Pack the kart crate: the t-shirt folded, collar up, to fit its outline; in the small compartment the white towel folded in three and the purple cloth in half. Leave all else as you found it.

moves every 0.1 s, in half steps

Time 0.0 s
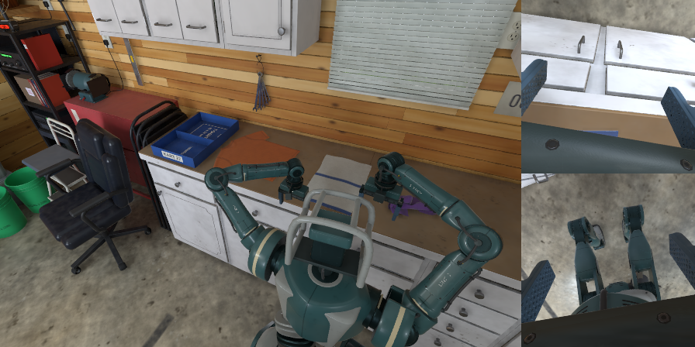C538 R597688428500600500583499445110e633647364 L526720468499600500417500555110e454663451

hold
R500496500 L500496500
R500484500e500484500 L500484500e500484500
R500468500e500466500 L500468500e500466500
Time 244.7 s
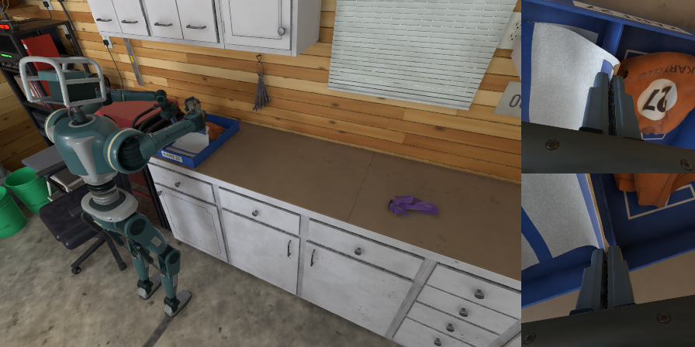C538 R405714626512597522546475585003e419650542 L356714652511597522546475585003e277647619

R507516513e489506509 L505516514
L501506506
R502498500500500500500
hold
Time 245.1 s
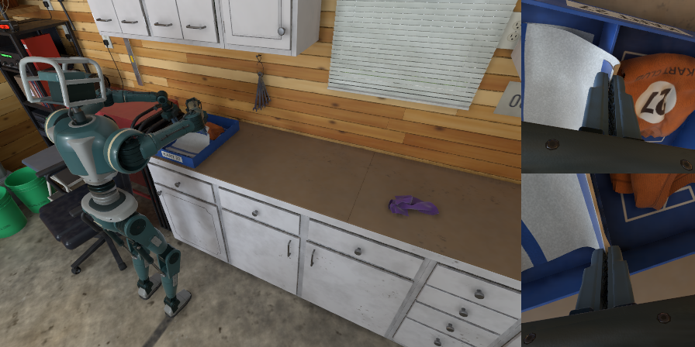C538 R406715627512597521546476586003e417651543 L356715653511597522546476585003e279648619

hold
R500500500
R498502496 L498502496
R495504488 L493504489
R492506483 L490504485
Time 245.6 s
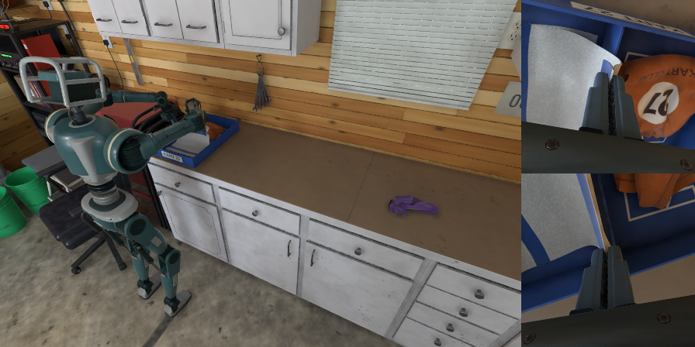C538 R405716625512597522546475586003e418651542 L356716651511597522546475585003e278648619

R490506483 L490504483498500500500
R490506481 L490508481
R490510479 L490512479
R488514479 L490514479
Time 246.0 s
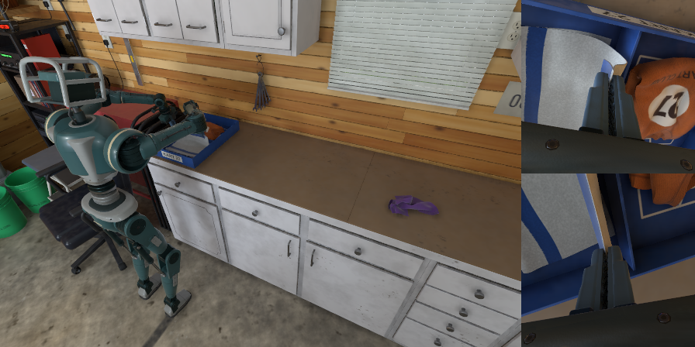C538 R402718621512597522546475585003e420651540 L353718647511597521546476586003e275649619

R488514477 L488514477
R490516479 L488516479
R490520481 L490520481
R490524481 L490524481e494502501
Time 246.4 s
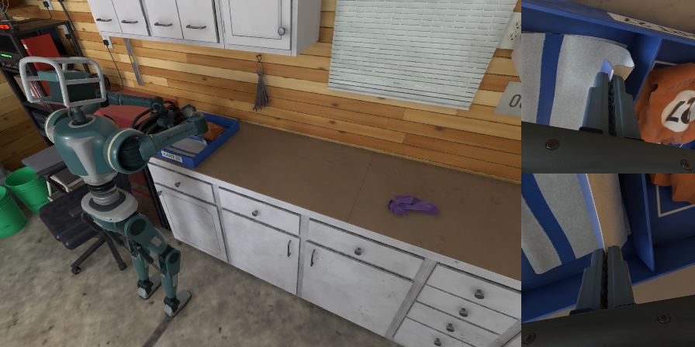C538 R400722617512597522546475586003e422652538 L351722643512597521546476586003e272650620

R492524483 L490524481
R492524483 L490522483
R490524483 L490524483
R490524483e504502496 L492524483
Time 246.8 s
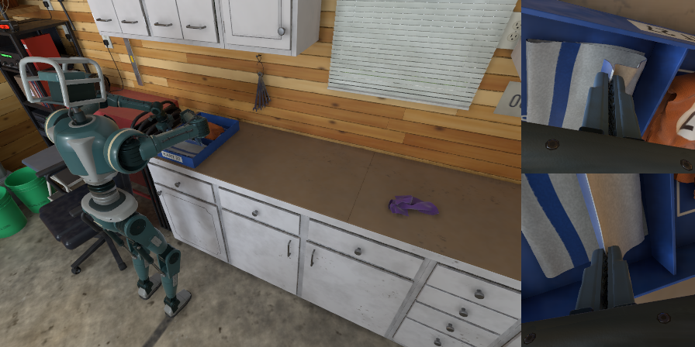C538 R398727613512597522546475586003e424655536 L349727639512597521546476586003e271651620

R492524485 L492522485
R495522486 L493522487
R495524486498500500500 L493524489
R495522488 L493524489
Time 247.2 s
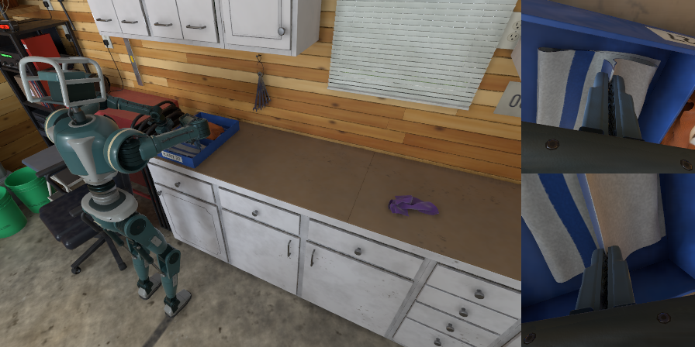C538 R397732610512597521546476586003e424656536 L348732636512597521546476586003e270653620

R493522489 L493522487
R493522487 L493522487
R493522487 L493524487
R495518490 L495520490
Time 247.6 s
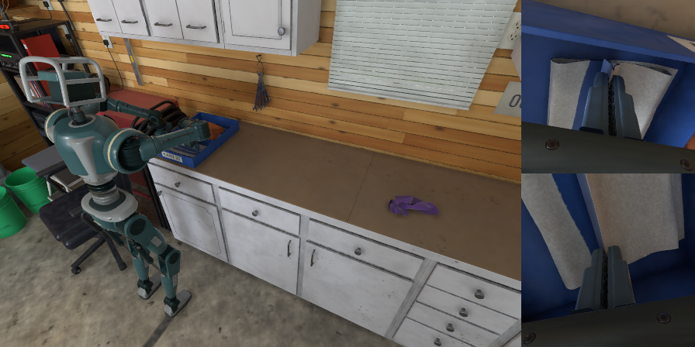C538 R395737607511597521546476586003e425658535 L346737633512597521546476586003e269656620

R497510494
hold
hold
hold
R500506498 L498504496500498502500
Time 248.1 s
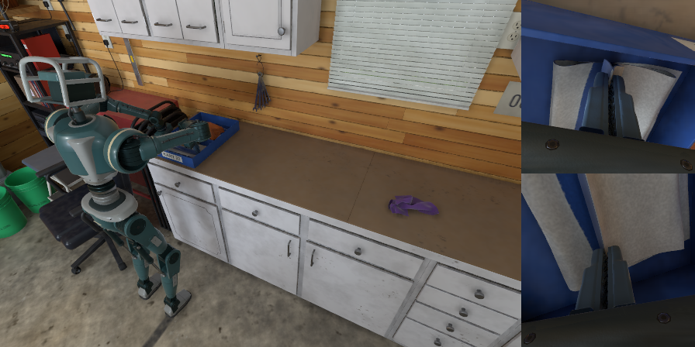C538 R395737607511597521546476586003e425659535 L346737633512597521546476586003e269656620

R500510496502500500515 L497508494500498502515
R497508492 L495508492
R495502492500500500521 L495504490500500500518
R495500492 L495500490
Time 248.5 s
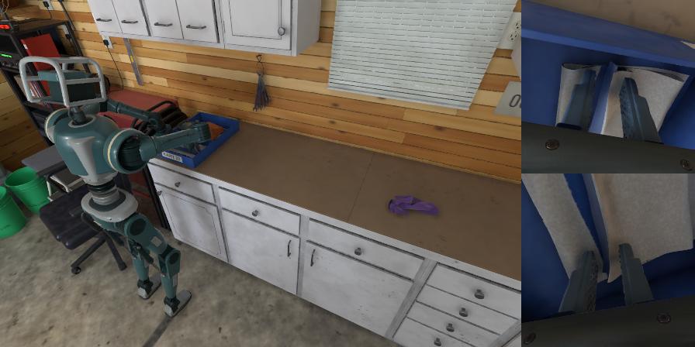C538 R394739605512597521546476586025e425660534 L345739631511597521545476586025e269657620

R495500492500500500511 L495500492500500500508
R497500492 L497500492
R497498492500500500506 L497500492500500500507
R497498492 L497498492
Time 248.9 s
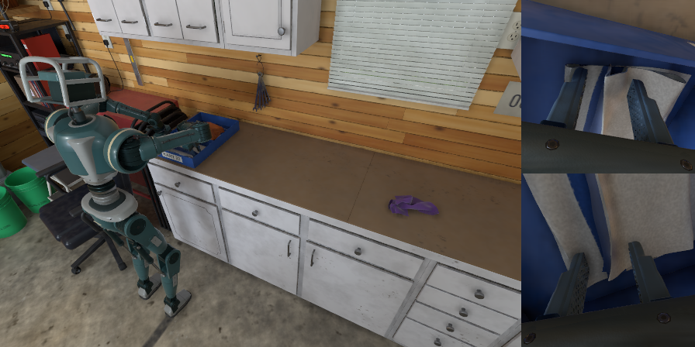C538 R393739603512597522546475586039e426660533 L344739630511597521545476586040e268657620

R495498494498500500507 L495496492498500500506
R495496494 L495496492
R495492494498500502503 L497494494498500502504
R497474492496500502500 L497474494498500502500e502478502
